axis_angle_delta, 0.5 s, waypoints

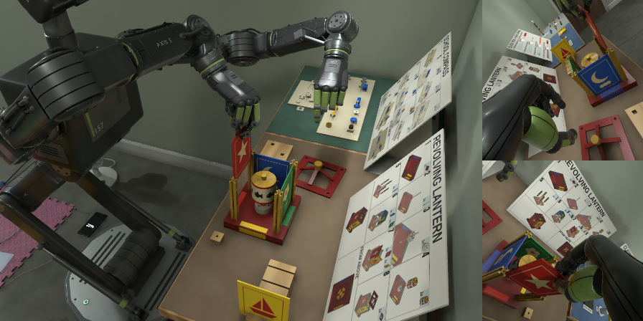R 474 -9 1031, 6 -24 -97, 100 -3 8, 0, tips 15 40 124, 24 53 126, 6 53 125, -10 43 56, -22 42 51. L 602 191 980, 1 -21 -98, -7 98 -21, 22, tips 15 -21 124, 15 -73 125, 7 -43 74, -10 -40 66, -22 -39 59. Base. Camera 747 -643 1540, -30 70 -65, 92 38 -2

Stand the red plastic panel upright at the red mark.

right position: -0.1 0.0 -5.4; thumb: 0.0 0.9 -0.3; index: -0.1 -0.4 -0.1; middle: 0.0 -0.5 -0.2; ring: 0.0 0.0 0.0; little: 0.1 -0.1 0.1
left position: 0.0 0.0 0.0; rotation: 1.00 -0.06 0.02 0.1; gripper: 2.2; thumb: 0.0 0.0 0.0; index: 0.0 0.0 0.0; middle: 0.0 0.0 0.0; ring: 0.0 0.0 0.0; little: 0.0 0.1 0.1
base: 0.0 0.0 0.0
